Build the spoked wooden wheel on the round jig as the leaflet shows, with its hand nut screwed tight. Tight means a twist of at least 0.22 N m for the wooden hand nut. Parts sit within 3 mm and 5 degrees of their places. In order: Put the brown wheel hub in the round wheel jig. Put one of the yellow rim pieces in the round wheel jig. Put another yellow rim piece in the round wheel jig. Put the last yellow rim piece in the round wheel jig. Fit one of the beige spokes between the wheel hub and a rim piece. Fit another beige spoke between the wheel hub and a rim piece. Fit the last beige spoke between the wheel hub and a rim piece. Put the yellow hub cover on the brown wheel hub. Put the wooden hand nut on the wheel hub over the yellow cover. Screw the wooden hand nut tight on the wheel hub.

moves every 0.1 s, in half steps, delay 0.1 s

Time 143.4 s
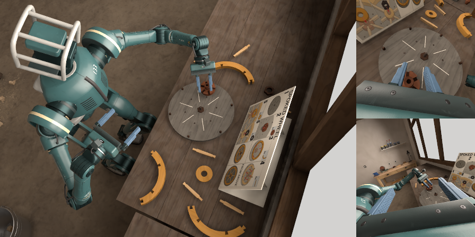C563 R423734365561506579579509439110e360799312 L493803431503570428400501497046e441798515

L507498521504506501540
hold
hold
hold
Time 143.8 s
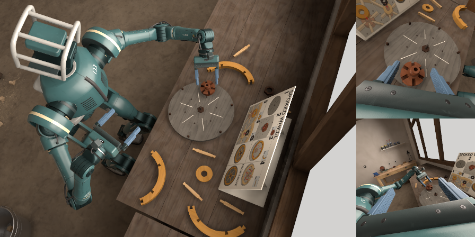C563 R423734365561506579579509439110e360799312 L495802437498571430400500504082e442795516

hold
L502514498500498490500
L504528499500498484500
L502538500500498486500
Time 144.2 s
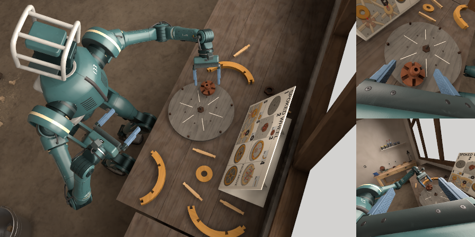C563 R423734365561506579579509439110e360799312 L496803437501571430400503503095e441796517

L502540500499498492500
L502532500e488518500
L500520500
L498512500
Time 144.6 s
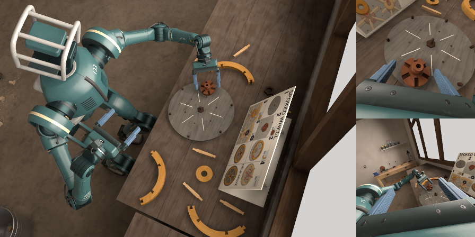C563 R423734365561506579579509439110e360799312 L496811437506571430401510501095e438799519

L500506500
hold
hold
L500500500500500500460
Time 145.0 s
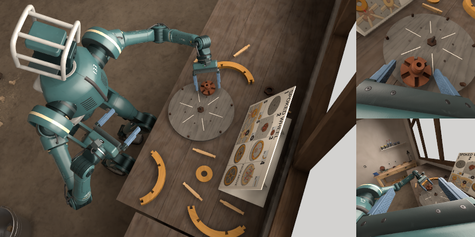C563 R423734365561506579579509439110e360799312 L496813437506571430401510501095e437800518

L500500500500500500460
L500500500500500500460
L500500500500500500460
L500500500500500500460
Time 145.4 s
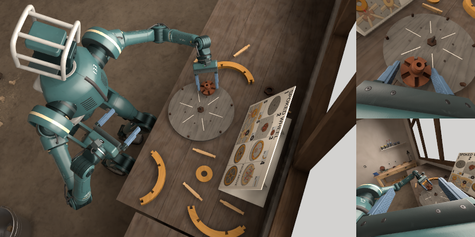C563 R423734365561506579579509439110e360799312 L496813437506571430401510501073e437800518

L500500500500500500490
L500498500500500500490
L500488500500500500490
L500476500
L500462500
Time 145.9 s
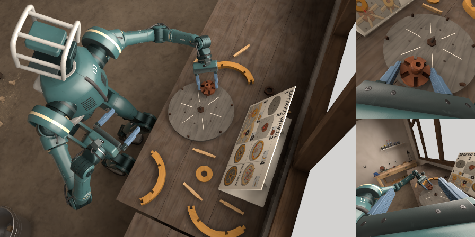C563 R423734365561506579579509439110e360799312 L496812437506571430401510501071e437800518

L500456498
L500464500
L500480500
L500492500
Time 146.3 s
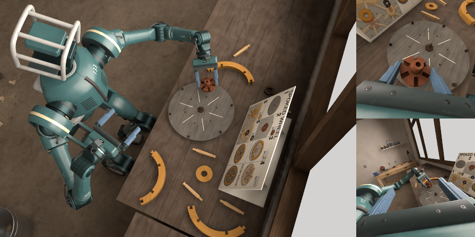C563 R423734365561506579579509439110e360799312 L496804437506571430401510501071e440797518

hold
hold
L494502485
L487506468495502503500
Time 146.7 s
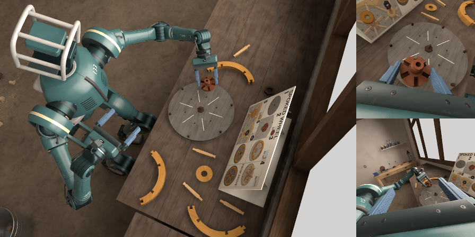C563 R423734365561506579579509439110e360799312 L496803437506571430401510502071e440796518

L479508442491506507500
L471512423489508508500
L469510412486506510500
L468506418486504510500
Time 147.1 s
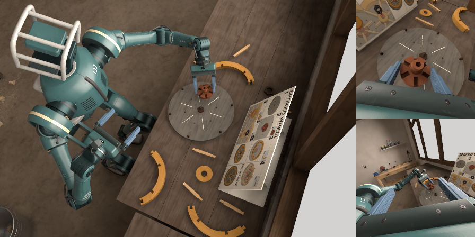C563 R423734365561506579579509439110e360799312 L492804425501567426400506505071e441800512

L476504436489504506500
L484502459493502505500
L493500481
hold
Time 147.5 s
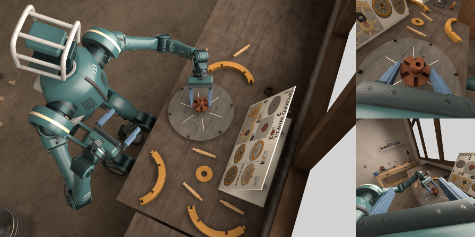C563 R423734365561506579579509439110e360799312 L486805411495561421400501507071e442804504

hold
hold
L500504500
L500510500498500500500
L500510500
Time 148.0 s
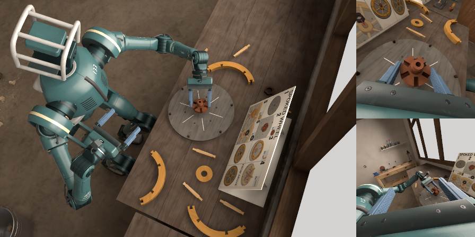C563 R423734365561506579579509439110e360799312 L486806411495561421400500507071e442804504

L500508500
L500508500
L500512500
L500514500
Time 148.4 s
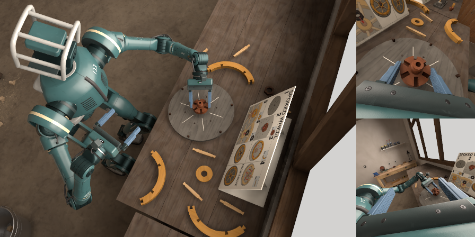C563 R423734365561506579579509439110e360799312 L486808410495560420400500507071e442805504

L500514500
L500516500
L500516500e495510495
L500512500
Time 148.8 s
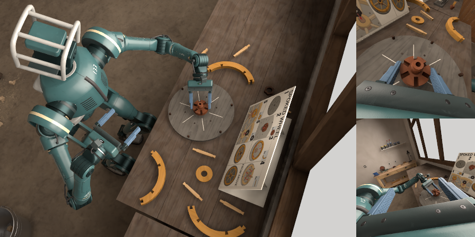C563 R423734365561506579579509439110e360799312 L486811410495560420400500507071e441806504

L500508500
L500508500
L500508500
L500506500
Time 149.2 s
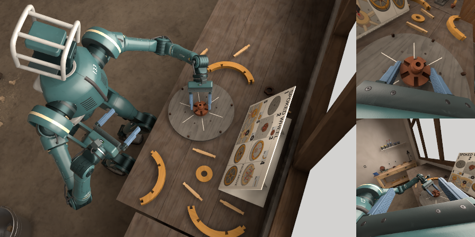C563 R423734365561506579579509439110e360799312 L486813411495560420400500507071e440808504

L500504500
hold
L500502500
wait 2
L500502500500500500520
hold
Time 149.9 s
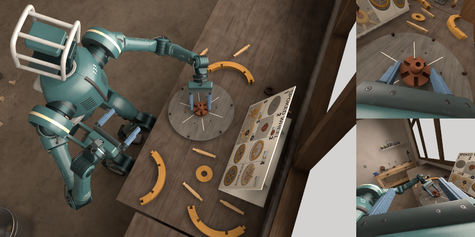C563 R423734365561506579579509439110e360799312 L486814411495560420400501507071e440808504

hold
hold
hold
hold
L500492500
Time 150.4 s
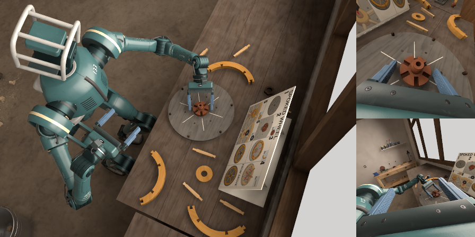C563 R423734365561506579579509439110e360799312 L486814411495560420400501507091e440808504

L500480498
L500460500
L500440500
L500440500
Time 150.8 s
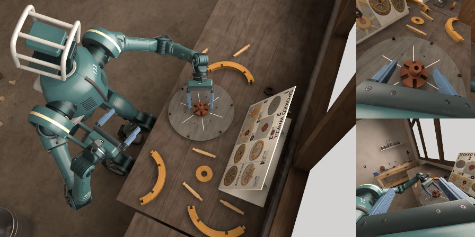C563 R423734365561506579579509439110e360799312 L486808410495560420400501507091e441806504

L500460500
L500482500
L500494500
hold
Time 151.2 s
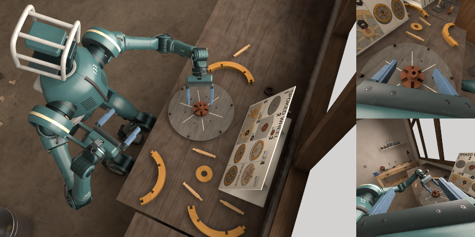C563 R423734365561506579579509439110e360799312 L486800410495560420400501507091e444802503

hold
L492502485500500500460
L483504469500500500460
L468506444500500500464
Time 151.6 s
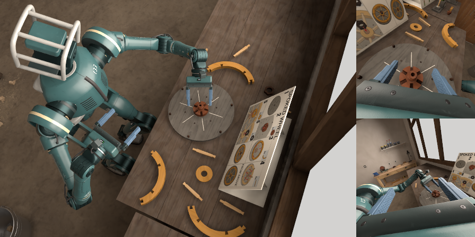C563 R423734365561506579579509439110e360799312 L485801408495560420400500507082e444802502

L457508425
L451510413502498500500e504516446
L445510409e502518438
L445510409
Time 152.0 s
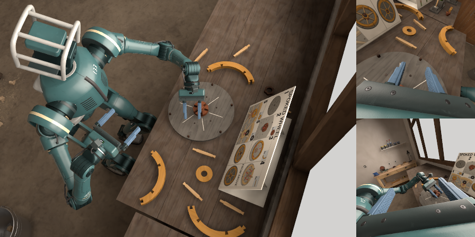C563 R423734365561506579579509439110e360799312 L475802392495561421400500506050e445805494

L445510409500498500500
L446508407
L446506407
L446506407500498498500
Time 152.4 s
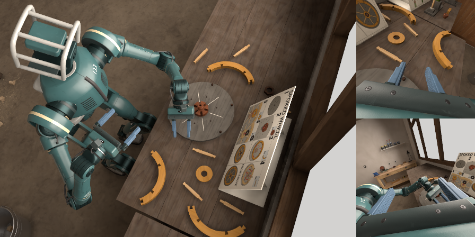C563 R423734365561506579579509439110e360799312 L463804371495561421400500505050e445807479

L445506409
L445504409e482500420
L447504409
L449506413
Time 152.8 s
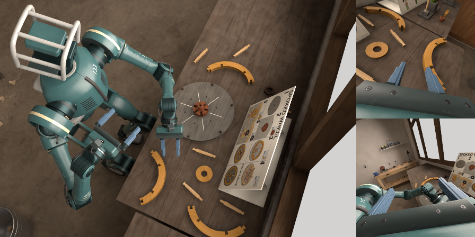C563 R423734365561506579579509439110e360799312 L451805351496561421400500505050e442807462

L452508420498498500500
L465508440
L478506462
L490504484
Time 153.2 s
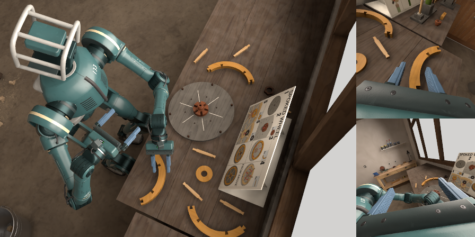C563 R423734365561506579579509439110e360799312 L442807336497560420400500504050e438805448

hold
L500502500
hold
L500502500
L500512500
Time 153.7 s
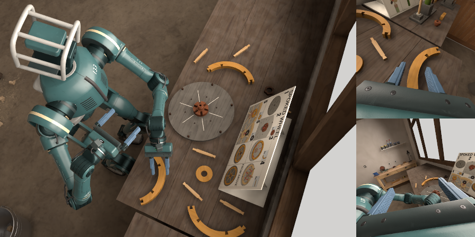C563 R423734365561506579579509439110e360799312 L441807334497560420400500504050e437805446

L500526500502500502500
L500536500
L500538500
L500530500
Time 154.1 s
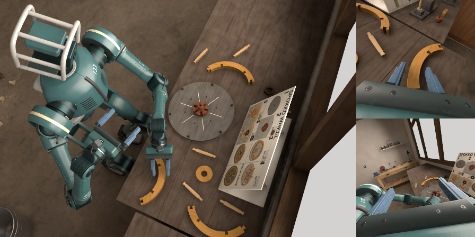C563 R423734365561506579579509439110e360799312 L441813334496561421400499504050e436807447

L500520500
L500512500
hold
L500502500
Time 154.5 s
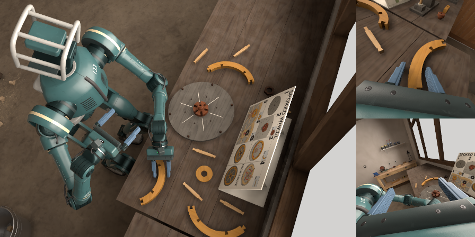C563 R423734365561506579579509439110e360799312 L441817334496561421400499504050e435809448

L500500500500500500460
L500500500500500500460
L500500500500500500460
L500500500500500500463
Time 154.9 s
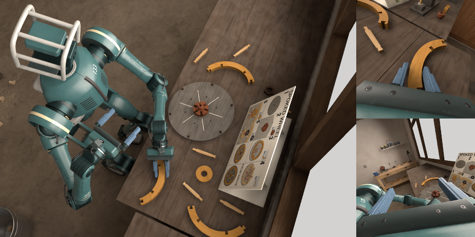C563 R423734365561506579579509439110e360799312 L441817334496561421400499504033e435809448

hold
hold
L500498500
L500488500
L500476500
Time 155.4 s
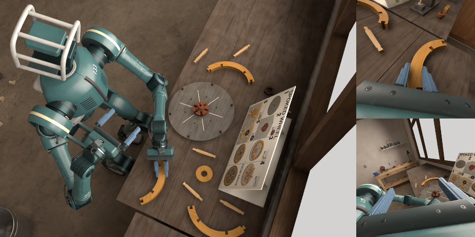C563 R423734365561506579579509439110e360799312 L441817334496561421400499504029e435809448

L500462500
L500454498
L498464500
L500478500498500500500e499498494
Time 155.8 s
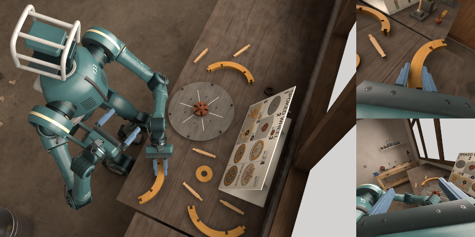C563 R423734365561506579579509439110e360799312 L441809334496561421400499504029e437806447

hold
L500498500
hold
hold
L509490509500498500500
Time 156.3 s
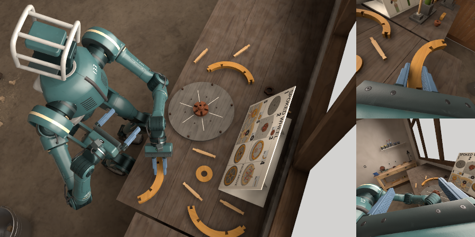C563 R423734365561506579579509439110e360799312 L441807334497560420400499504029e437806446

L521480523
L540468543500496500500
L556466559500494500500
L566474573500492500500
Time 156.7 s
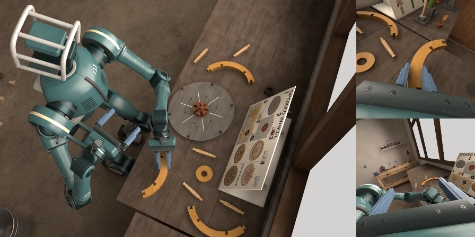C563 R423734365561506579579509439110e360799312 L447802341499560420400500501029e439804450

L570486582502490500500
L572494584502490500500
L574498582500492500500e512506565
L576500585500492500500e509504562
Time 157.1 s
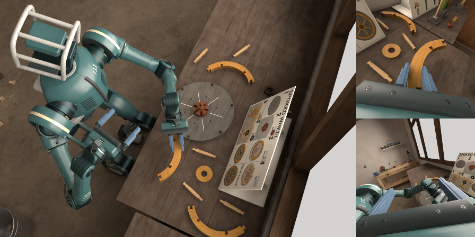C563 R423734365561506579579509439110e360799312 L463799359504561421400500494029e445804463

L574500584502492500500e509500562
L576500585502490500500
L576500583500490502500
L576500583500490500500
